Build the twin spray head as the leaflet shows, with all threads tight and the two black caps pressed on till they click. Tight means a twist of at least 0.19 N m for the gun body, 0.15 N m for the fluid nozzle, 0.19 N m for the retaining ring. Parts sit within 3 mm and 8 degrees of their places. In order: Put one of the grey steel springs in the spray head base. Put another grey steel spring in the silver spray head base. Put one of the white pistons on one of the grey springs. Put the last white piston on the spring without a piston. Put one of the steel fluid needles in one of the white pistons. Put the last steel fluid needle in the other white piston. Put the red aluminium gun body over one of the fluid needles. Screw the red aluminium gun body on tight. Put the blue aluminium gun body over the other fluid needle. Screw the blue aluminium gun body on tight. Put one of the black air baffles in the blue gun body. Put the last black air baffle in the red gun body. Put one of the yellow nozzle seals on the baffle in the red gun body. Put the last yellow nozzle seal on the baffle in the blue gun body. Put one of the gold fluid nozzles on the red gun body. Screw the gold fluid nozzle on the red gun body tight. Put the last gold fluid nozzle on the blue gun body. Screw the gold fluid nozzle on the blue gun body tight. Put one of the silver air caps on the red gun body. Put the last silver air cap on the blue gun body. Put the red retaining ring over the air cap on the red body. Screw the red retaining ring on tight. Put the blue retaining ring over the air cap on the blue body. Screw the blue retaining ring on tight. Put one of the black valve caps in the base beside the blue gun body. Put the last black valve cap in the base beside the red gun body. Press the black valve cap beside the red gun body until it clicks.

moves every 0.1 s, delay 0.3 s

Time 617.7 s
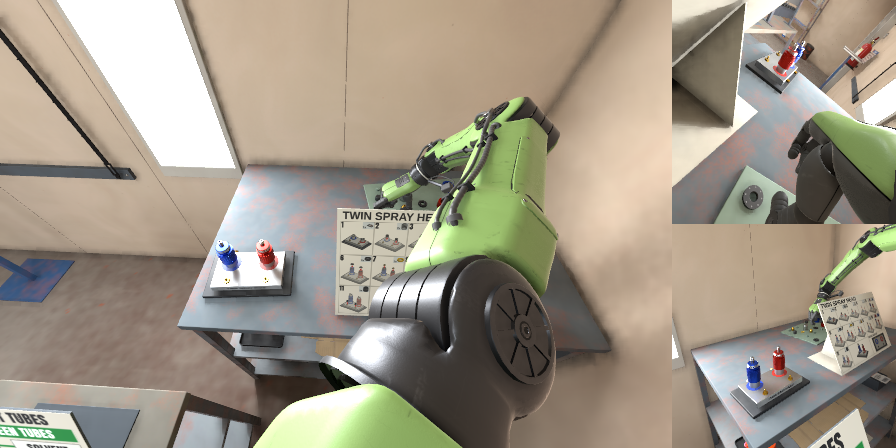C550 R544653387501600501400501491027t516517606i516576607m506544575r490540566e569556339 E448550

R500517501e499520501
R500511501e499513501
hold
hold
hold
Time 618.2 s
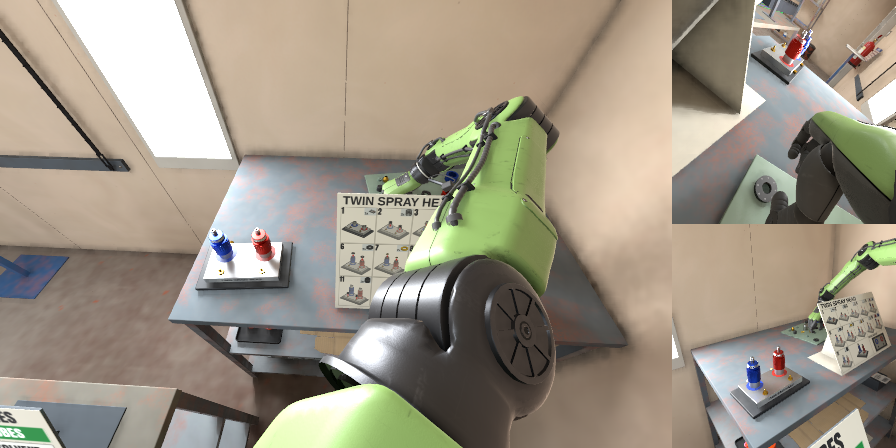C550 R545652387500600499400500491027t516517606i516576607m506544575r490540566e569556339 E448550

hold
hold
R499501499
R498501499
hold
hold
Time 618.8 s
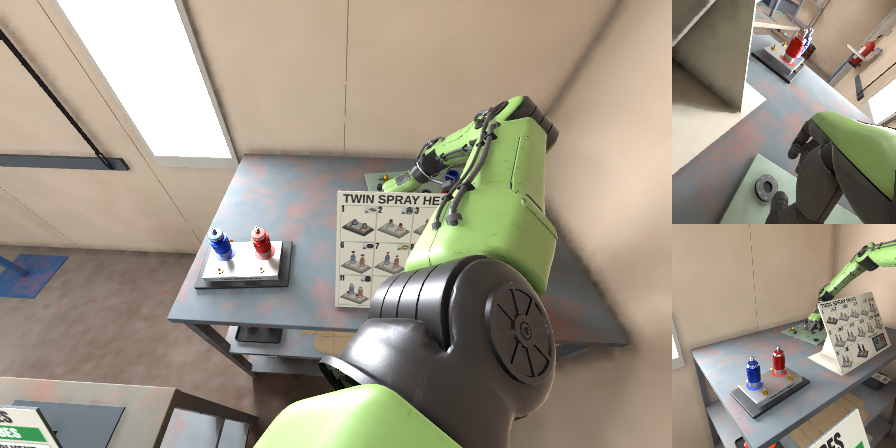C550 R545652387501600499400500491027t516517606i516576607m506544575r490540566e568557339 E448550

hold
R500502500
R500509500e500508500
R500517500e500517500
R500523500e500522500
R500524500e500523500
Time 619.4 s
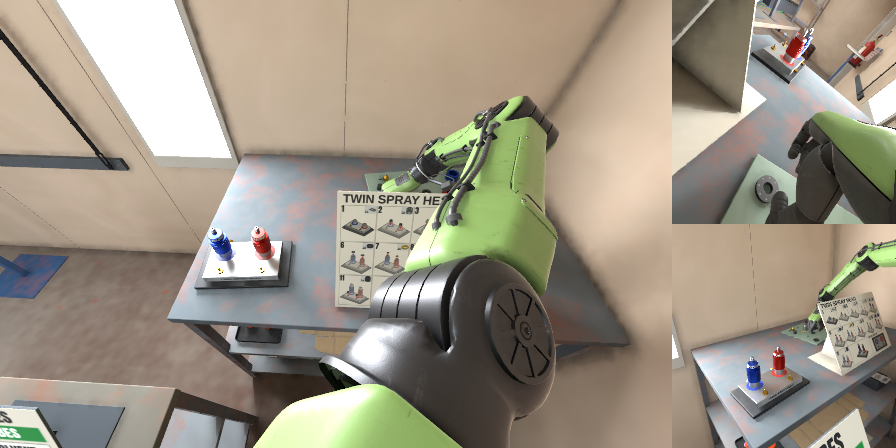C550 R544652387500600499400500491027t516517606i516576607m506544575r490540566e568557339 E448550

R500520500e500519500
R500511500e500511500
hold
hold
hold
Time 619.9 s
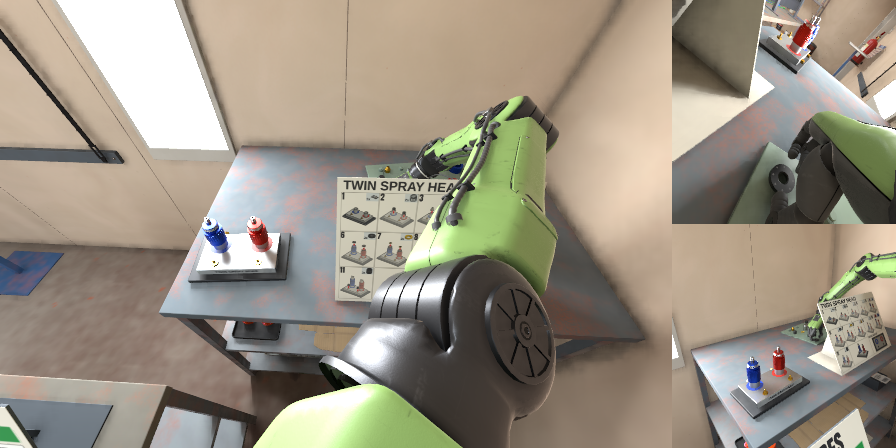C550 R544652387500600499400500491027t516517606i516576607m506544575r490540566e568557339 E448550

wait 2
R500501500
R499502500
R499502500
R500501500
hold
